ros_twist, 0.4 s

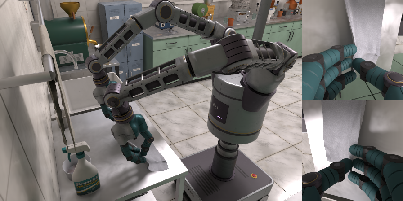R 766 -205 950, -27 -1 -96, 96 0 -27, 0, tips 0 -14 231, 37 5 233, 0 11 236, -37 0 233. L 768 160 952, -26 1 -97, -97 0 26, 0, tips 0 14 231, 37 -3 233, 0 -12 236, -37 -2 233. Camera 1034 856 1695, -36 -78 -52, -91 42 0

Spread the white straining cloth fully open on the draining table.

right_twist: {linear: {x: 0.027, y: 0.000, z: 0.096}, angular: {x: 0.00, y: -0.43, z: 0.00}}
right_gripper: {position: 0.000}
right_thumb: {thumb_x: 0.000, thumb_y: 0.000, thumb_z: 0.000}
right_index: {index_x: 0.000, index_y: 0.000, index_z: 0.000}
right_middle: {middle_x: 0.000, middle_y: 0.000, middle_z: 0.000}
right_ring: {ring_x: 0.000, ring_y: 0.000, ring_z: 0.000}
left_twist: {linear: {x: 0.026, y: 0.002, z: 0.099}, angular: {x: -0.01, y: -0.43, z: 0.01}}
left_gripper: {position: 0.000}
left_thumb: {thumb_x: 0.000, thumb_y: 0.000, thumb_z: 0.000}
left_index: {index_x: 0.000, index_y: 0.000, index_z: 0.000}
left_middle: {middle_x: 0.000, middle_y: 0.000, middle_z: 0.000}
left_ring: {ring_x: 0.000, ring_y: 0.000, ring_z: 0.000}
